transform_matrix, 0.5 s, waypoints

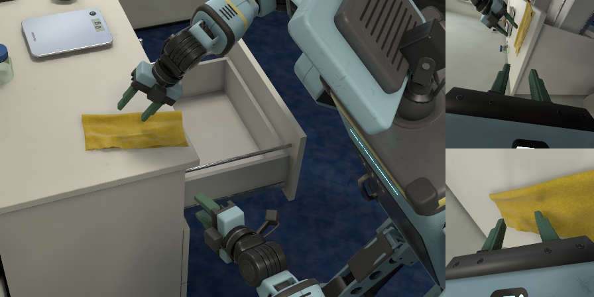R 458 -516 881, 53 -16 -83, -79 26 -56, 55. L 418 -172 898, 21 -95 -21, -4 20 -98, 36. Camera 813 730 2064, -30 -64 -71, -93 37 6
right matrix: -0.303 -0.789 0.534 0.458 -0.953 0.255 -0.163 -0.516 -0.007 -0.558 -0.830 0.881; gripper: 0.055
left matrix: -0.976 -0.043 0.214 0.418 -0.218 0.204 -0.954 -0.172 -0.003 -0.978 -0.209 0.898; gripper: 0.036

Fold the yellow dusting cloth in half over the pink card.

right matrix: -0.293 -0.780 0.553 0.461 -0.956 0.240 -0.168 -0.518 -0.001 -0.578 -0.816 0.878
left matrix: -0.976 -0.043 0.215 0.418 -0.219 0.205 -0.954 -0.172 -0.003 -0.978 -0.210 0.898
